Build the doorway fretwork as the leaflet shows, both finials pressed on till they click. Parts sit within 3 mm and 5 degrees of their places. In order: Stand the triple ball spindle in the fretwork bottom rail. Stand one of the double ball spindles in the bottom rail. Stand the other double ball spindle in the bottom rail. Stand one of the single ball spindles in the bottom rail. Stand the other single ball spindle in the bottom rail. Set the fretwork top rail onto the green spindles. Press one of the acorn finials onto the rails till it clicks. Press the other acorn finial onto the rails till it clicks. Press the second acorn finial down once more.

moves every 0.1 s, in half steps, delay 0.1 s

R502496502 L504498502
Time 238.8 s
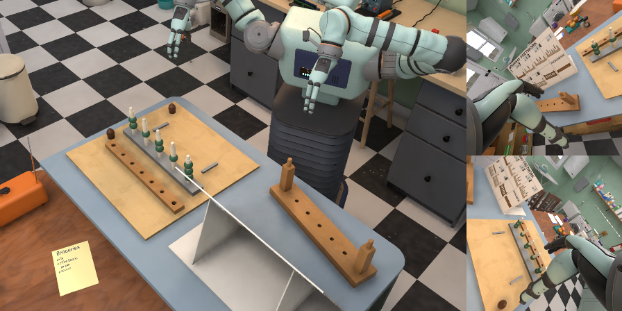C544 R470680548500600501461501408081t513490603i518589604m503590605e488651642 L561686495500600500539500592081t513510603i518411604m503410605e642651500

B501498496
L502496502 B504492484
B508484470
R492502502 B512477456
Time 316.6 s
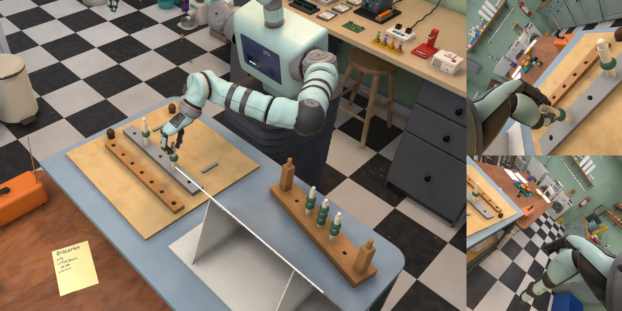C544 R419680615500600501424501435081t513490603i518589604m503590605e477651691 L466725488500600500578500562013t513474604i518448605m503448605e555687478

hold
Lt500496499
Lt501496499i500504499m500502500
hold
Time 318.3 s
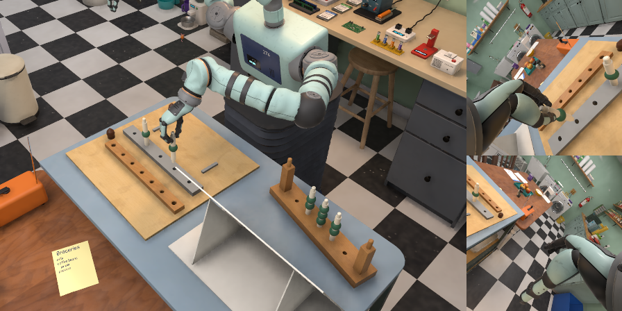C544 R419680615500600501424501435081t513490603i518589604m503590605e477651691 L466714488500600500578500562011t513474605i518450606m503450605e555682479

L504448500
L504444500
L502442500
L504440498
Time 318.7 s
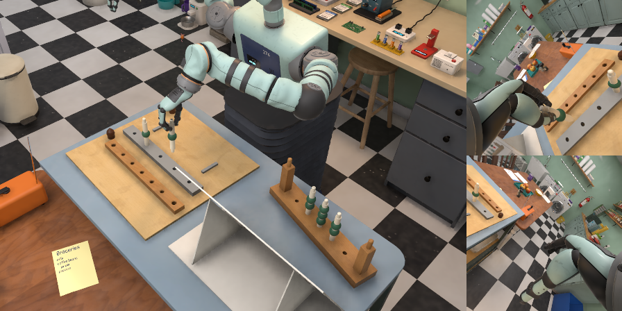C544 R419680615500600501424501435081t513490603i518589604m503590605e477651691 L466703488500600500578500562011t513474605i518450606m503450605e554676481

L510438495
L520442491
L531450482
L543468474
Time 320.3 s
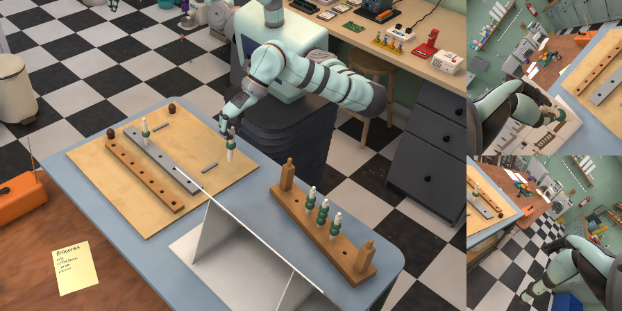C544 R419680615500600501424501435081t513490603i518589604m503590605e477651691 L508688461500600500578500562011t513474605i518450606m503450605e593674480

L570498460
L572500460
L572500458
L572498458
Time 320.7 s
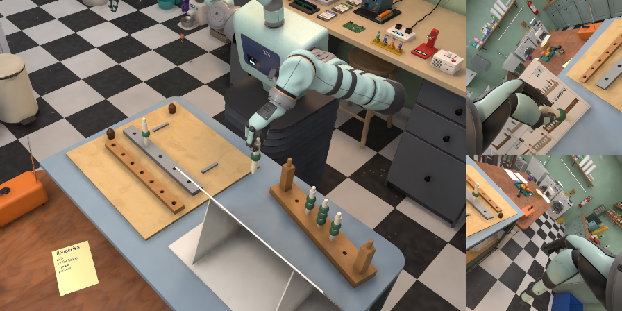C544 R419680615500600501424501435081t513490603i518589604m503590605e477651691 L523688451500600500578500562011t513474605i518450606m503450605e605674484

L568496460
L566494462
L564496463
L562496463
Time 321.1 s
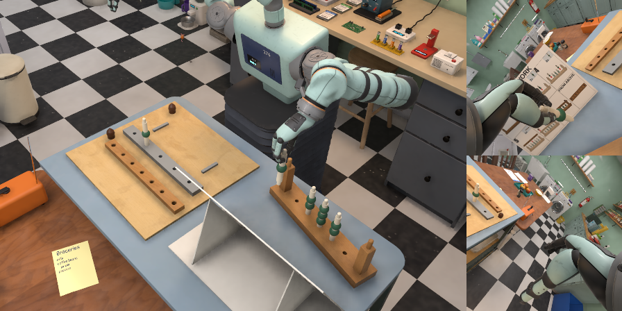C544 R419680615500600501424501435081t513490603i518589604m503590605e477651691 L538688442500600500578500562011t513474605i518450606m503450605e614674489

L562498465500502498500
L562498465
L562498463
L562498463
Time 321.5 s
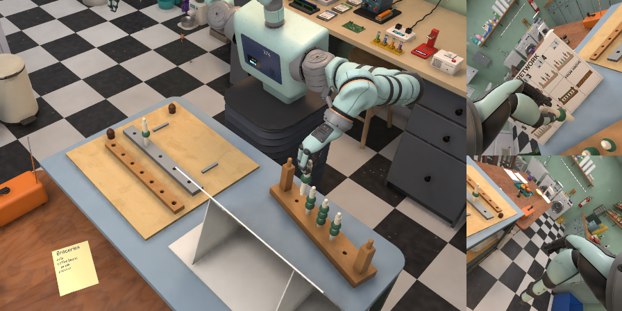C544 R419680615500600501424501435081t513490603i518589604m503590605e477651691 L552688433500600500579499561011t513474605i518450606m503450605e619673493

L562496463
L560494463
L560494465
L558498465
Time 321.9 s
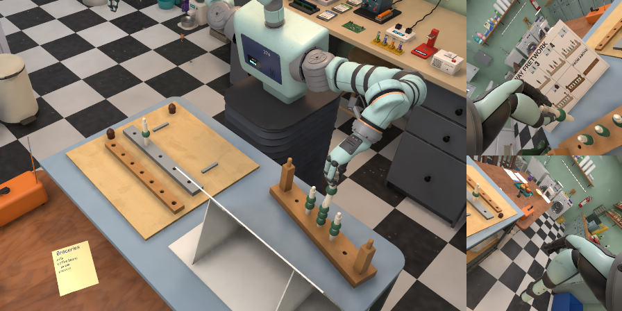C544 R419680615500600501424501435081t513490603i518589604m503590605e477651691 L565688424500600501579499561011t513474605i518450606m503450605e621673494

L554502467
L547514472
L537526478
L527536487
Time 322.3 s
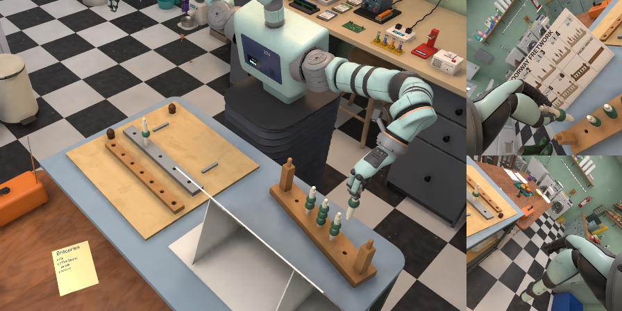C544 R419680615500600501424501435081t513490603i518589604m503590605e477651691 L576691417500600501579499561011t513474605i518450606m503450605e620674493

L514546495
L506548502
L504546504
L502544502
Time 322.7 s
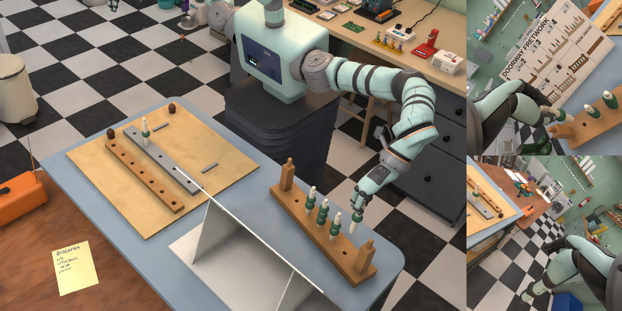C544 R419680615500600501424501435081t513490603i518589604m503590605e477651691 L579702415501600500579499561011t513474605i518450606m503450605e622674495

L500542500
L500540500
L500532500
L498528500
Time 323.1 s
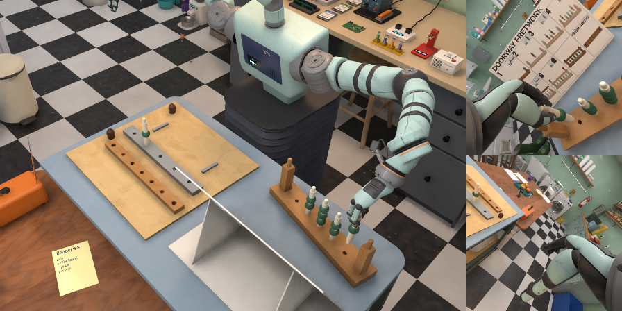C544 R419680615500600501424501435081t513490603i518589604m503590605e477651691 L579712415501600500579499562011t513474605i518450606m503450605e623674496

L500526504
L500522506
L500520504
L502514504
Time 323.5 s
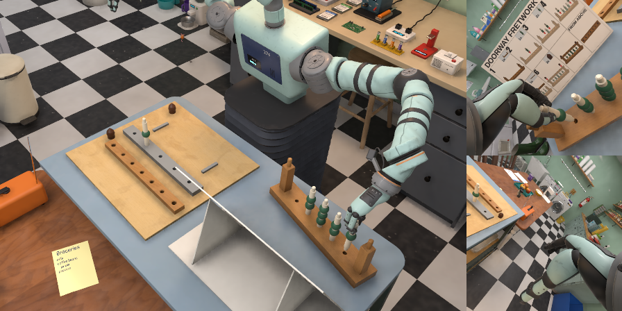C544 R419680615500600501424501435081t513490603i518589604m503590605e477651691 L579718415501600500579499562011t513474605i518450606m503450605e624674496

hold
hold
hold
hold
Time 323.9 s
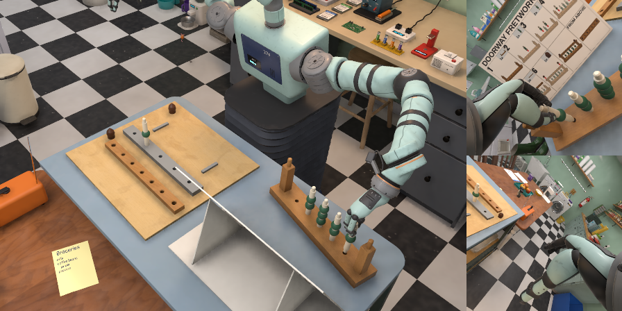C544 R419680615500600501424501435081t513490603i518589604m503590605e477651691 L579720415501600500579499561011t513474605i518450606m503450605e624674496

hold
L498496504
hold
hold
L500494502
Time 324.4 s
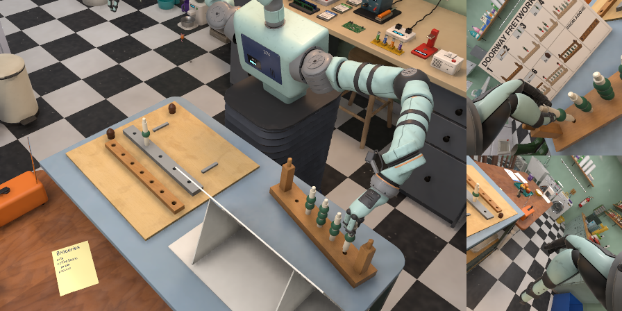C544 R419680615500600501424501435081t513490603i518589604m503590605e477651691 L579720415501600500579499561011t513474605i518450606m503450605e624674496

hold
L500498502
L502504502
L502506500
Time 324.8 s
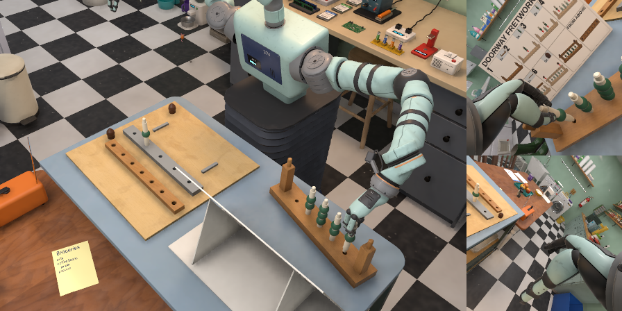C544 R419680615500600501424501435081t513490603i518589604m503590605e477651691 L579720415501600500579499561011t513474605i518450606m503450605e624674496

L502502500
hold
hold
L502498504
L502498506
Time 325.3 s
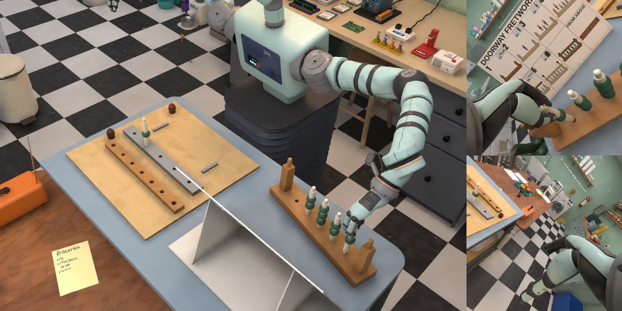C544 R419680615500600501424501435081t513490603i518589604m503590605e477651691 L579721415501600500579499562011t513474605i518450606m503450605e624674496

hold
hold
hold
hold
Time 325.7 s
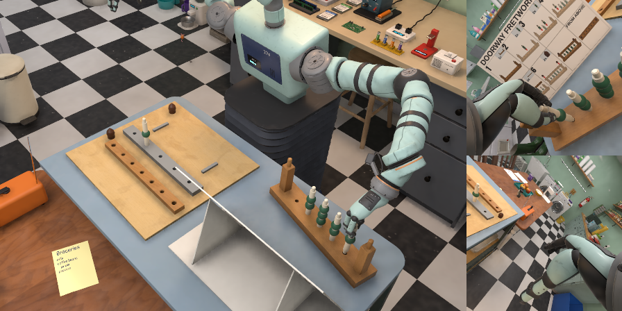C544 R419680615500600501424501435081t513490603i518589604m503590605e477651691 L579721415501600500579499561011t513474605i518450606m503450605e624674496

L502496502
hold
hold
hold
hold
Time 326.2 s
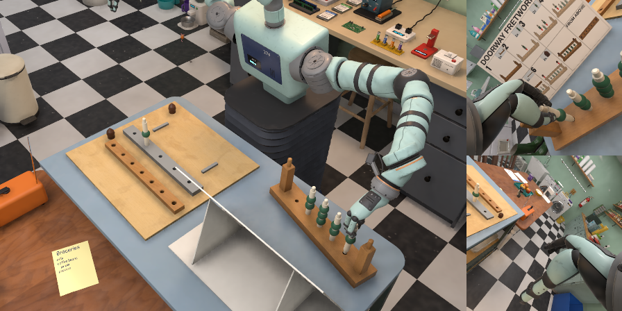C544 R419680615500600501424501435081t513490603i518589604m503590605e477651691 L580721415501600500579499561011t513474605i518450606m503450605e624674496

L500498502
L500500502
L500500504
L500500504
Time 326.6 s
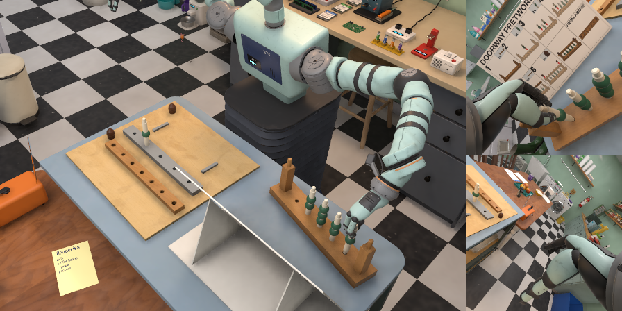C544 R419680615500600501424501435081t513490603i518589604m503590605e477651691 L579722415501600500579499561011t513474605i518450606m503450605e624674496

hold
L500500502
L500502502
hold
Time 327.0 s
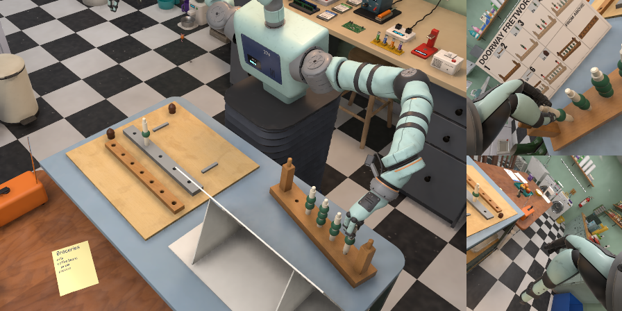C544 R419680615500600501424501435081t513490603i518589604m503590605e477651691 L579722415501600500579499561011t513474605i518450606m503450605e624674496

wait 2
L502498504
L500500504
L500502504
hold
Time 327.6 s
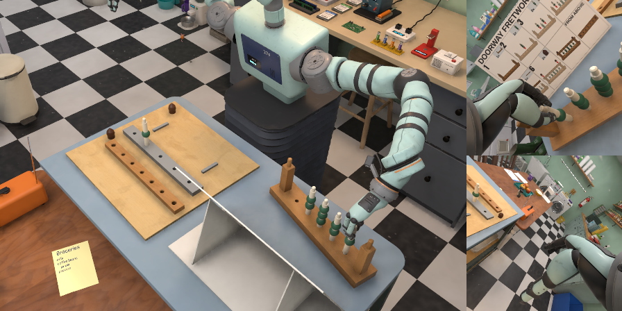C544 R419680615500600501424501435081t513490603i518589604m503590605e477651691 L579723415501600500579499562011t513474605i518450606m503450605e624674497

L500500502
L498500502
L498500502
L500502502
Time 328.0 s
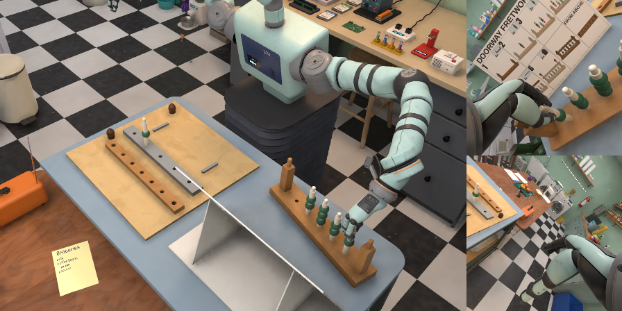C544 R419680615500600501424501435081t513490603i518589604m503590605e477651691 L579724416501600500579499562011t513474605i518450606m503450605e624674496

L502502502
L500502502
hold
hold
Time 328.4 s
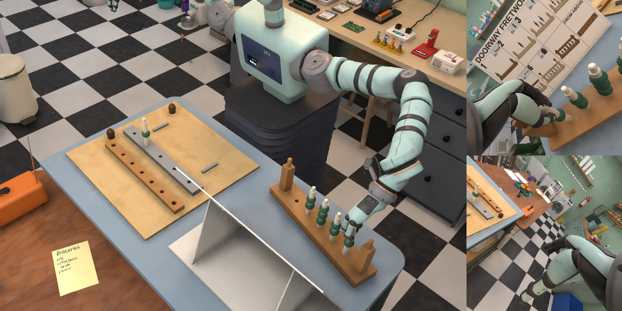C544 R419680615500600501424501435081t513490603i518589604m503590605e477651691 L579725415501600500579499561011t513474605i518450606m503450605e624674496

hold
Lt500499500
Lt500501500i500499500
Lm500499500
Lt500502500i500498500m500498500
Lt500503500i500497500m500497500
Lt500505500i500493500m500494500
Lt500507500i500491500m500491501
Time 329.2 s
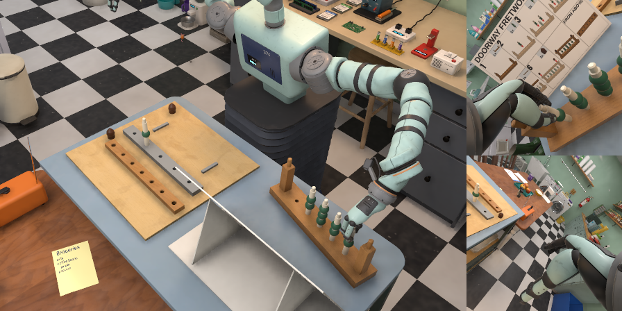C544 R419680615500600501424501435081t513490603i518589604m503590605e477651691 L579726415501600500579499561015t512476605i518448606m503448605e624674496

hold
Lt500503500m500496500
hold
hold
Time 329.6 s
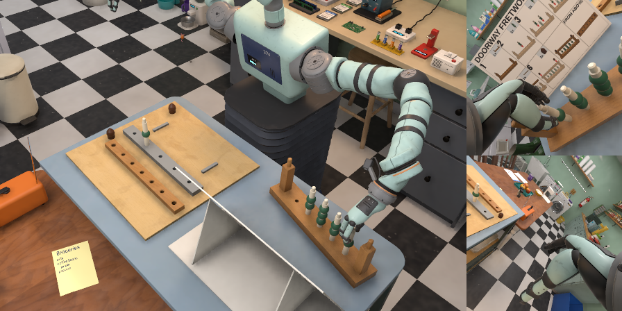C544 R419680615500600501424501435081t513490603i518589604m503590605e477651691 L579725415501600500579499561030t512482605i518439606m503440605e624674496

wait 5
L502484502
L502472502
L500464500
L500460500
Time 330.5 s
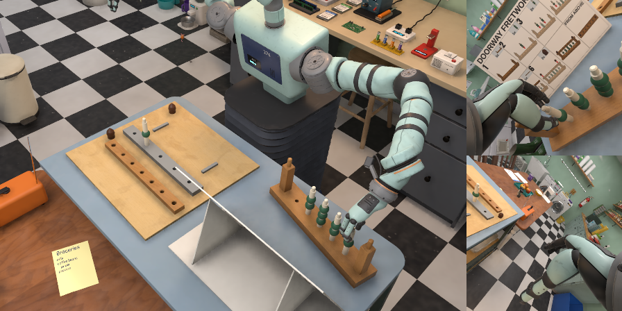C544 R419680615500600501424501435081t513490603i518589604m503590605e477651691 L579723415501600500579499561030t512482605i518439606m503440605e624674496

L498454502500502500500
L498450504
L494446508
L489446515
